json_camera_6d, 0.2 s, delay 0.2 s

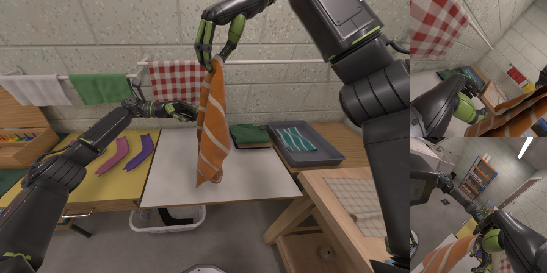R 18 -157 308, -23 79 57, -92 2 -39, 0, tips 14 45 121, 22 55 125, 4 56 124, -12 52 122, -27 54 109. L -55 -75 515, 79 51 -33, -59 52 -62, 37, tips 15 -21 125, 21 -73 125, 4 -73 125, -12 -73 122, -27 -76 110. Base. Head 0 40. Camera 598, 0 -76 -65
{"right": {"position": [0.018, -0.157, 0.308], "rotation": [0.318, 0.614, -0.722, -0.921, 0.019, -0.390], "gripper": 0.000, "thumb": [0.014, 0.045, 0.121], "index": [0.022, 0.055, 0.125], "middle": [0.004, 0.056, 0.124], "ring": [-0.012, 0.052, 0.122], "little": [-0.027, 0.054, 0.109]}, "left": {"position": [-0.055, -0.075, 0.515], "rotation": [0.144, -0.684, -0.715, -0.594, 0.518, -0.615], "gripper": 0.037, "thumb": [0.015, -0.021, 0.125], "index": [0.021, -0.073, 0.125], "middle": [0.004, -0.073, 0.125], "ring": [-0.012, -0.073, 0.122], "little": [-0.027, -0.076, 0.110]}, "base": [0.000, 0.000, 0.000], "head": [0.002, 0.699]}

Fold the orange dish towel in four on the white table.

{"right": {"position": [0.019, -0.157, 0.307], "rotation": [0.318, 0.614, -0.722, -0.921, 0.019, -0.390], "gripper": 0.000, "thumb": [0.017, 0.055, 0.117], "index": [0.021, 0.046, 0.121], "middle": [0.004, 0.054, 0.123], "ring": [-0.012, 0.053, 0.122], "little": [-0.027, 0.054, 0.109]}, "left": {"position": [-0.039, -0.074, 0.518], "rotation": [0.138, -0.680, -0.720, -0.632, 0.499, -0.593], "gripper": 0.036, "thumb": [0.014, -0.021, 0.125], "index": [0.021, -0.074, 0.125], "middle": [0.004, -0.073, 0.125], "ring": [-0.013, -0.074, 0.122], "little": [-0.027, -0.075, 0.110]}, "base": [0.000, 0.000, 0.000], "head": [0.002, 0.699]}
